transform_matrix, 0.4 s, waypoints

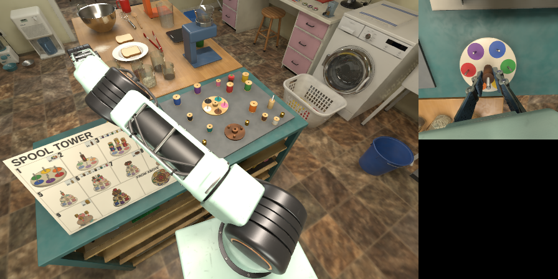R 639 322 80, -1 1 -100, -44 90 1, 27. Base. Head -18 54. Camera -11 113 699, 56 -18 -81, -30 -95 0
matrix: -0.899 -0.438 -0.009 0.639 -0.438 0.899 0.007 0.322 0.005 0.010 -1.000 0.080; gripper: 0.027
base: 0.000 0.000 0.000
head: -0.306 0.949

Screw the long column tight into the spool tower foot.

matrix: -0.918 -0.397 -0.006 0.639 -0.397 0.918 0.008 0.322 0.002 0.009 -1.000 0.078; gripper: 0.015
